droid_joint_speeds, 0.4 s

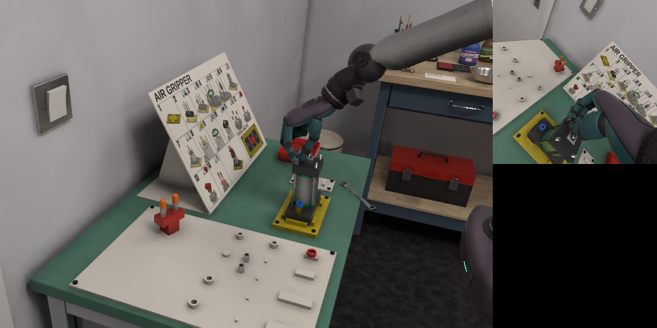R joints 33 10 25 112 22 27 -40, 513 -22 150, -1 0 -100, 97 24 -1, 0, tips 13 41 124, 24 57 126, 6 51 124, -10 41 57, -22 41 51. Torso joints 634. Base. Camera 345 881 588, 27 -85 -46, -94 -33 6

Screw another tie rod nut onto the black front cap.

[-0.71, -0.07, -0.52, 0.07, -1.26, -0.08, 2.01, 1.00, 0.008, 0.000, -0.002, 0.000, 0.000, 0.000, 0.000, -0.001, -0.003, 0.001, 0.003, -0.001, -0.001, 0.003, -0.003, 0.000, 0.000, 0.000, 0.000]
